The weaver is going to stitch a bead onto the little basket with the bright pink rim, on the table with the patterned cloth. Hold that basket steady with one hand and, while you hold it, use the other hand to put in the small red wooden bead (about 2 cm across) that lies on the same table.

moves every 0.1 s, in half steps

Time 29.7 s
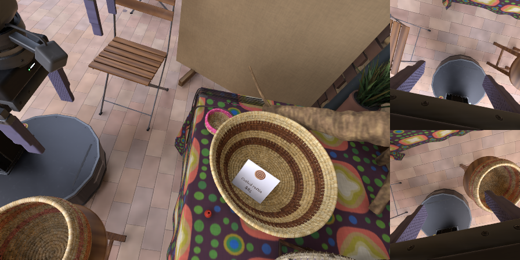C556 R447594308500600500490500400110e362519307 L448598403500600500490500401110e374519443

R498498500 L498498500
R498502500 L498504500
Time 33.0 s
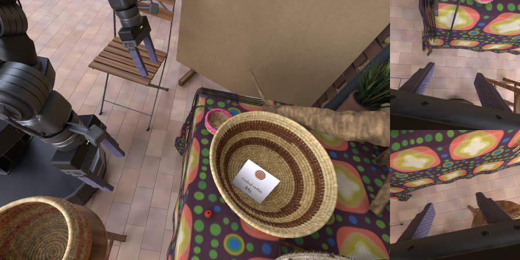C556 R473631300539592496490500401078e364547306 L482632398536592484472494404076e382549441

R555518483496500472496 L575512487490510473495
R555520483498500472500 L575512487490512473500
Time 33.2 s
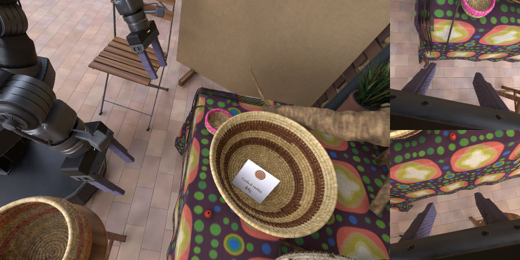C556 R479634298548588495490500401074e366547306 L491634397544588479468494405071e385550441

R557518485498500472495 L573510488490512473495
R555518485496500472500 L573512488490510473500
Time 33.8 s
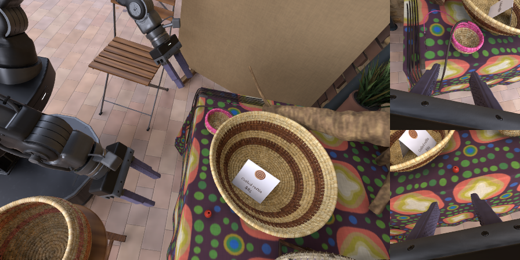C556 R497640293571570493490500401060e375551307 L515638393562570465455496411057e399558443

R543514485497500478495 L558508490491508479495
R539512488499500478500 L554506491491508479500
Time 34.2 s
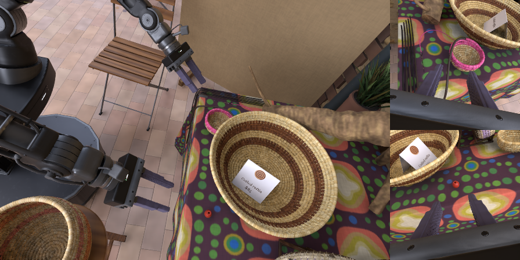C556 R507643290581558491490500401051e383555305 L527640391569558457449498414047e407568449

R526506492499498486495 L536502494495504486495
R520504493499500488500 L528502494495504488500
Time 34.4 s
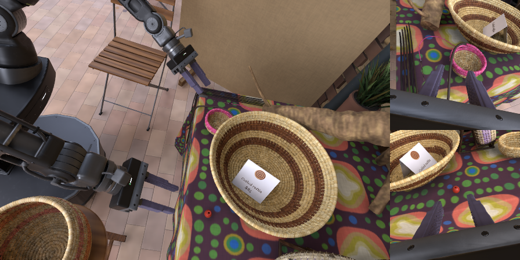C556 R510644289584554492490500400046e385557303 L532641390571554455447499415042e410572451

R516504497499500490500 L520502497495504490500
R508502498 L510500499
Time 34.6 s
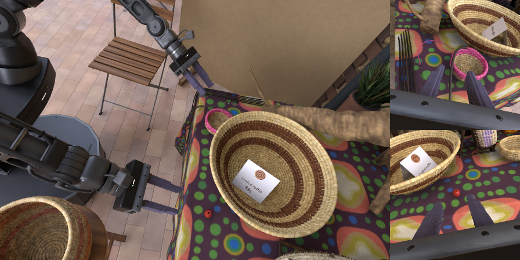C556 R512645288586551492490500400046e387558303 L534641390572551453446500416042e412576454

hold
hold
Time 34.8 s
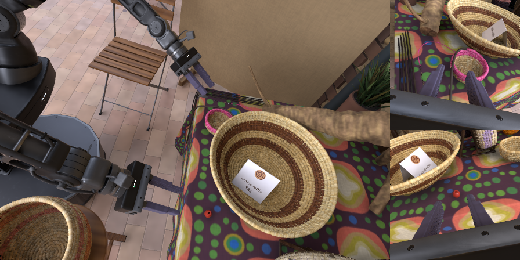C556 R512645288586550492490500400046e387558303 L535641390573550453446500416042e413577454

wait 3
R498496500 L498496498
L496496498
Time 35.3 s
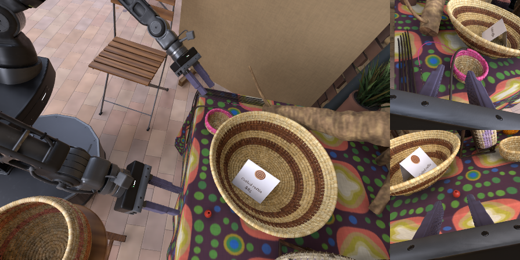C556 R512645288586550492490500400046e387558303 L535641390573550453446500416042e413577454

hold
L498498502
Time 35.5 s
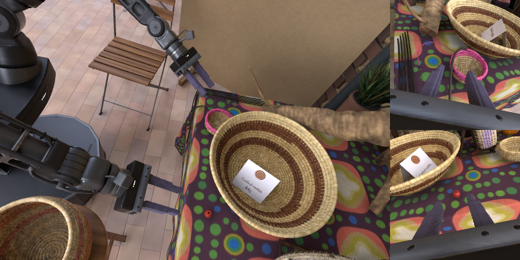C556 R512645288586550492490500400046e387558303 L535641390573550453446500416042e412576454

hold
hold
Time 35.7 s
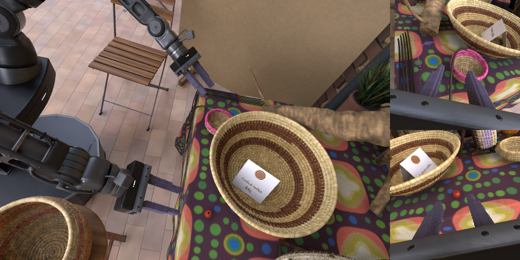C556 R512645288586550492490500400046e387558303 L535641390573550453446500416042e412577454

R502502500 L504500496
R510508499 L510504493500502500497
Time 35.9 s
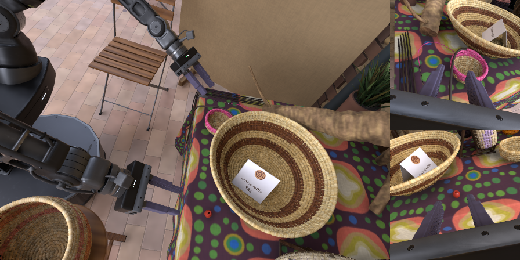C556 R512645288586550492490500400046e388559303 L535641390573550453446500416042e413577454

R518512499 L515508491498502500500
R522514499 L519510489
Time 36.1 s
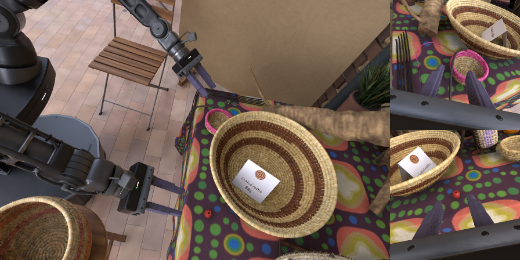C556 R515647288586550492490500400046e390560303 L537642389572550452445499416042e415579453

R524518497 L523510485498502502500
R528520496500500500497 L527512482498502502500
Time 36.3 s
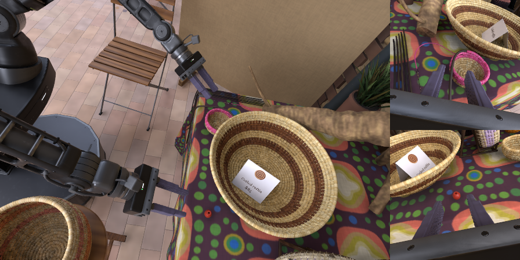C556 R517649288586550492490500400046e393562303 L540643387572550451445498417039e417582452

R532522498 L529514482496502500500
R532522496498502498500 L529514484496502500497
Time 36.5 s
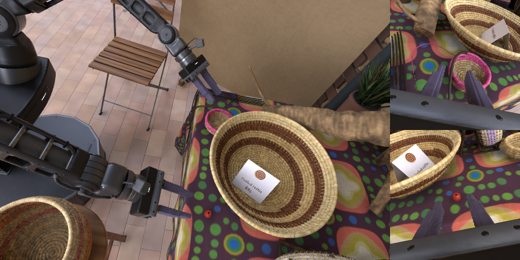C556 R521652287586551492490500400046e396566303 L543645385571550450444497417039e420586450

R530520498 L529514484498502502500
R528518500 L527512480498502502500
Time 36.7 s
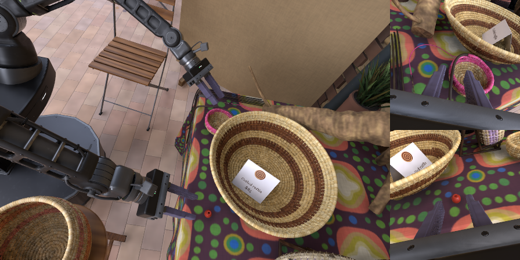C556 R525654287586550491490499401043e399569304 L547647383570550449443496418036e423590448

R526518496 L523510483498502500500
R524516497 L521510487498502500497
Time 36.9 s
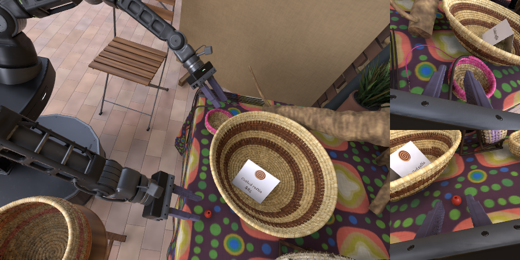C556 R528656287586550491490500401043e402572304 L550649381569550448442495418036e425594445

R518512497 L517506489498502500500
R514508499 L511504491498500500500
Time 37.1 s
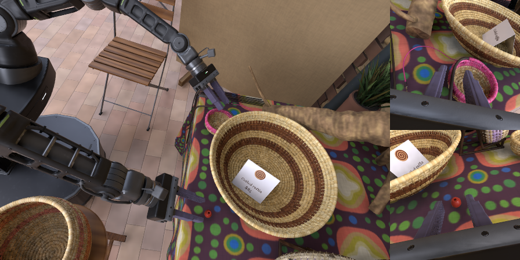C556 R531658286586550491490499401043e404574303 L552650380568550447442494419033e427597443

L504502496498500500500
hold
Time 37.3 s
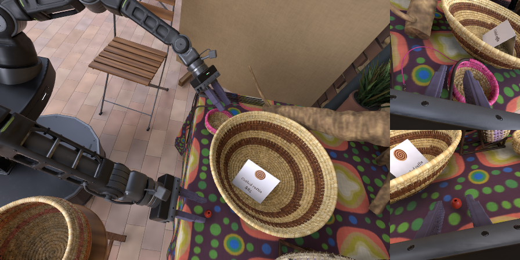C556 R532659286586550491490500401043e405575303 L553650379568550447442493419033e428598442

hold
hold
R498500500
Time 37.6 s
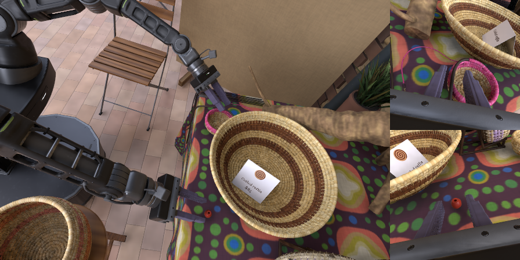C556 R531659286586550491490500401043e405575304 L553650379568550447442493419033e428598443

R500500502 L500500500
R502502502 L502500498
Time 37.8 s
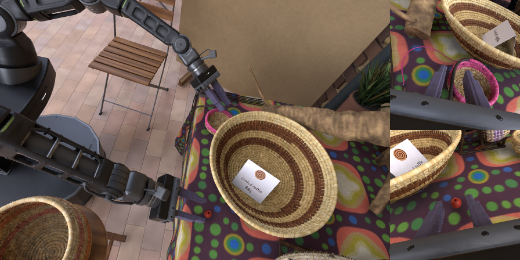C556 R532659287586550491490499401043e405575304 L553650379568550447442493419033e428598442

R504504500 L504502496
R506504498 L504504498
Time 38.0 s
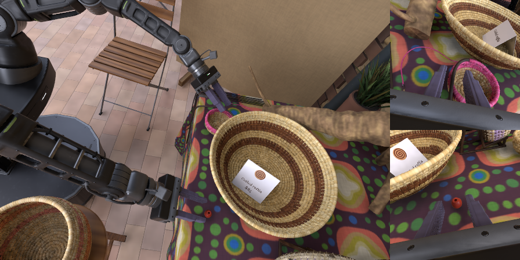C556 R532660287586550491490499401043e405576304 L554651379568550447442493419033e428599442

R506502500 L504506496
R506504500 L504506496
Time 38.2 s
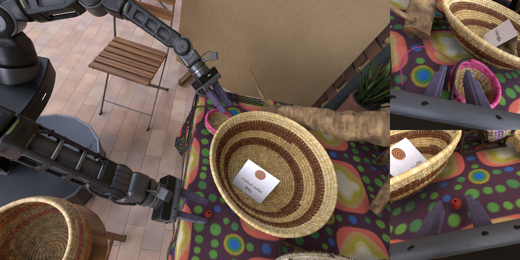C556 R533660286586550491490499401043e406577304 L554652378568550447442493419033e429600441

R508504500 L504506496
R508504500 L506506498
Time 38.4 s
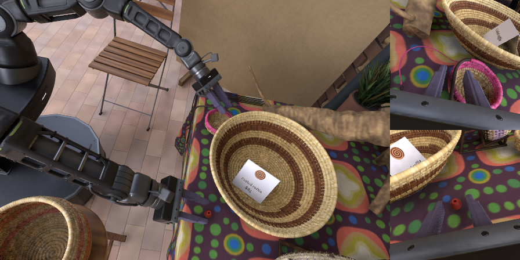C556 R534661286586550491489500401043e407578303 L555652378568550446442493419033e429601440

R506504500500498500500 L506506498
R506504500 L504506496
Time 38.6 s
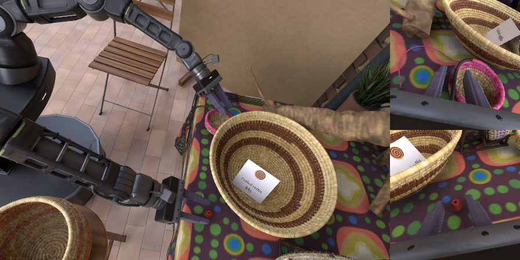C556 R535662286586550491490500400043e407579303 L556654378568550446442493419033e430603439

R506504500 L506504496
R506506502 L506506496
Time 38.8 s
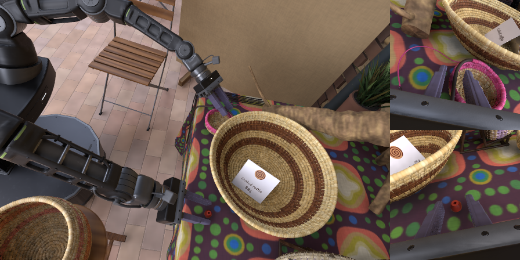C556 R536662286586550491490499400043e408580302 L557654377568550447442493419033e430604438

R506504500 L504506496
R508502500 L504504496
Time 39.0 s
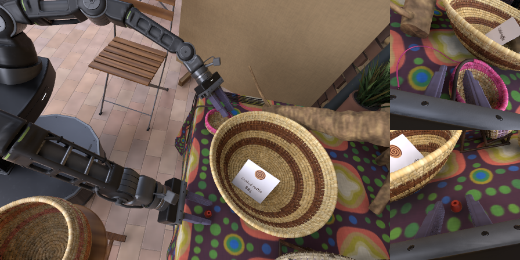C556 R537663286586550491490500400043e409581302 L557655376568550446442493419033e431606437

R506504500 L504506498
R506506500 L504506498
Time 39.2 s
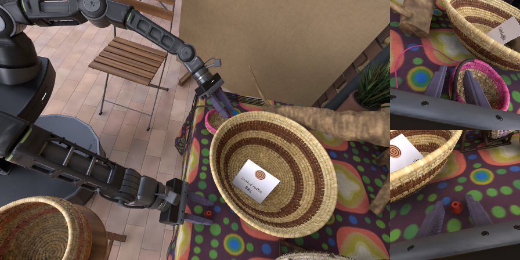C556 R538664286586550491490500400043e409582302 L558656376568550446442493419033e431607435

R504502500 L504504498
R504500500 L502502498
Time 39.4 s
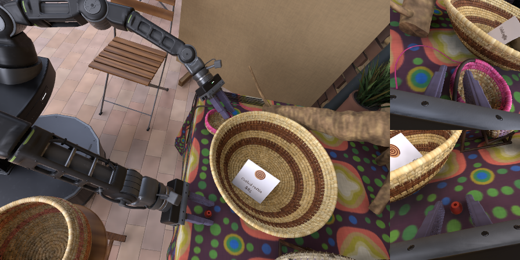C556 R539664286586550491490500400043e410583302 L559657376568550447442493419033e431608434

R502500498
L498498500
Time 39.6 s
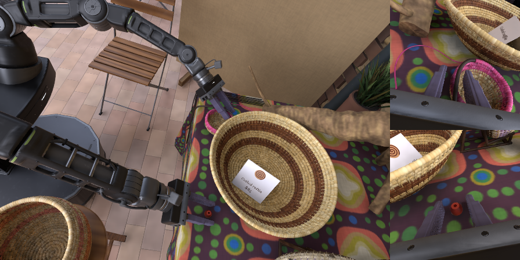C556 R539664286586550491490500400043e410584302 L559657376568550446442493419033e431609434

hold
hold
R498500500 L498498500500500500497
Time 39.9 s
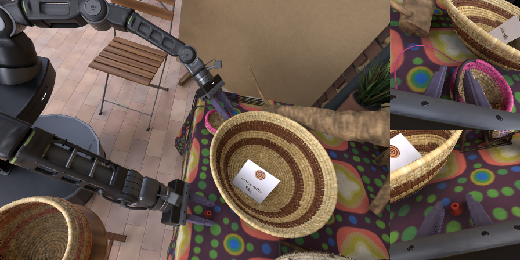C556 R539664286586550492490500400043e410584302 L559657376568550447442493419033e431609434

R498498500500500502497
hold
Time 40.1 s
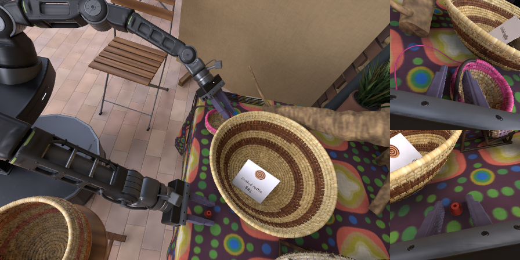C556 R539664286586551492490500400043e410584302 L559657376568550447442493419030e432609434

R498498500500500500500 L498498500500500500497
R498498500500500500497
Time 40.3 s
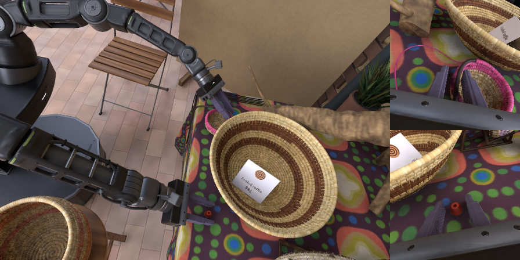C556 R539664286586550492491500400038e410584301 L559657376568550447442493419027e432609434

L496498500500500500497
hold
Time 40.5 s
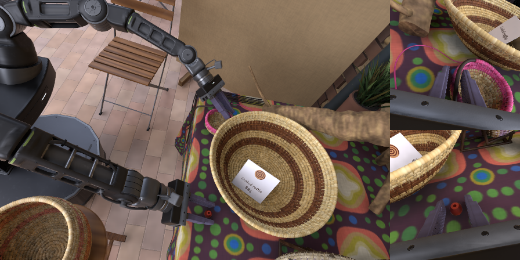C556 R539664286586551492491500400038e410584301 L559657376568550447442493419024e432609434

L498498502500500500497
hold
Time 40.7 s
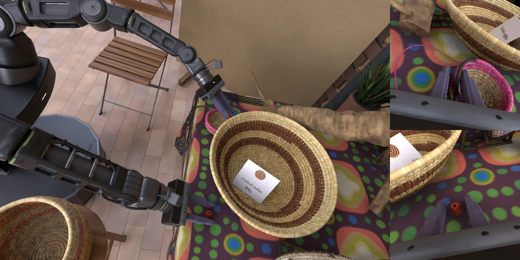C556 R539664286586551492491500400038e410584301 L559657376568550447442493419021e432609434

hold
hold
R500498500500500498497 L498496500500500498497
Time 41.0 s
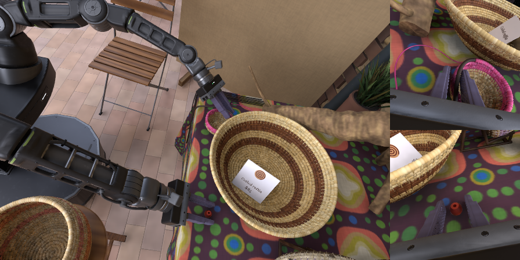C556 R539664286586551492491500400038e410584301 L559657376568550446442493419021e432609434

hold
R498498500500500500500 L496498500500500500496
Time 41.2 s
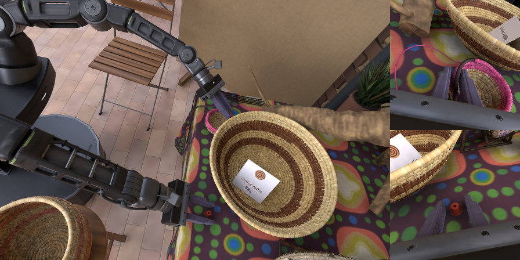C556 R539664286586550492490500400038e410584301 L559657376568549446442493419018e432609434

hold
R498498500500500500497
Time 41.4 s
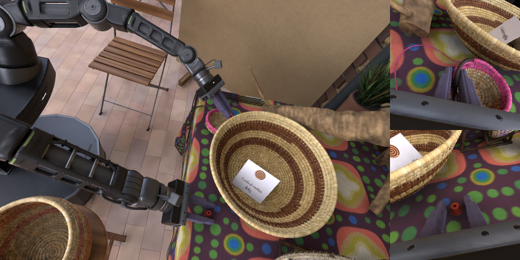C556 R539664286586550492491500400035e410584301 L559657376568550447442493419015e431609434

hold
R498498500500500500497 L498498500500500500497
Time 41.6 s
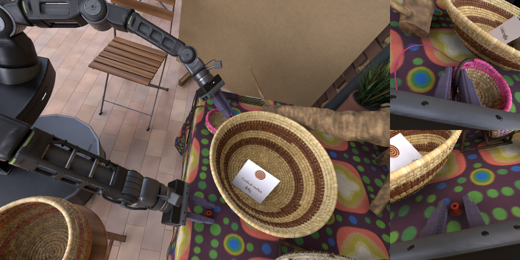C556 R539664286586550492491500400032e410584301 L559657376568550447442493419015e431609434

hold
L498498500500500500497
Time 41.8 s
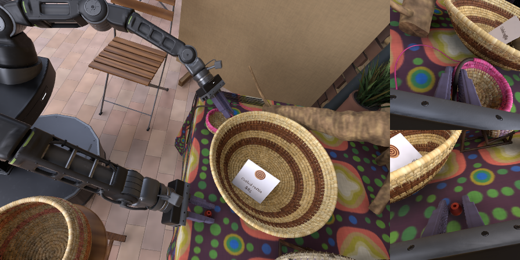C556 R539664286586550492491500400029e410584301 L559657376568550447442493419014e432609434

hold
R498498500500500500497
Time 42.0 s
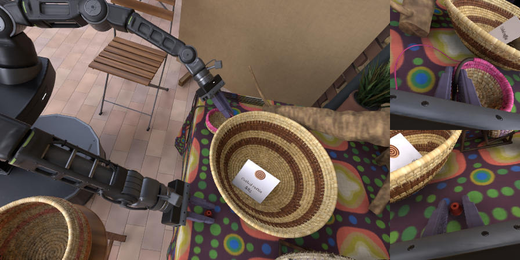C556 R539664286586550492491500400029e410584301 L559657376568550447442493419014e432609434

L496498500500500500497
R498498502500500500497
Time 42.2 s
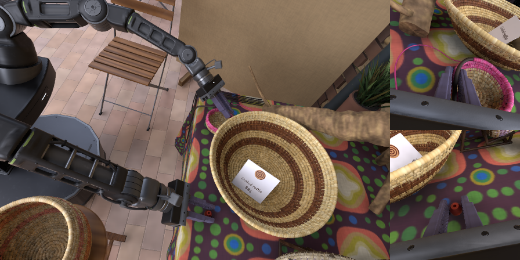C556 R539664286586550492491500400026e410584301 L559657376568550447442493419013e432609434

hold
hold
